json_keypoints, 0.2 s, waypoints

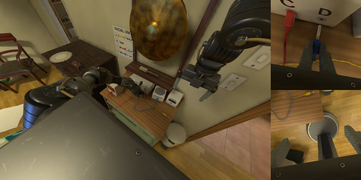R 457 9 467, 0 0 -100, 0 -100 0, 110. L 580 328 46, 50 0 -87, 0 -100 0, 14. Base. Camera 110 47 798, 49 38 -78, 61 -79 0
{"right": {"points": [457.1, 9.2, 586.5, 457.0, 74.1, 466.5, 457.1, -55.9, 466.5]}, "left": {"points": [520.1, 328.5, 150.1, 580.1, 311.4, 46.2, 580.1, 345.2, 46.2]}, "base": [0.0, 0.0, 0.000]}

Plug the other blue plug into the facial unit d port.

{"right": {"points": [457.0, 9.2, 586.5, 457.0, 74.1, 466.5, 457.0, -55.9, 466.6]}, "left": {"points": [524.4, 328.1, 150.8, 584.4, 317.9, 47.0, 584.5, 337.9, 46.9]}, "base": [-0.1, 0.0, 0.000]}
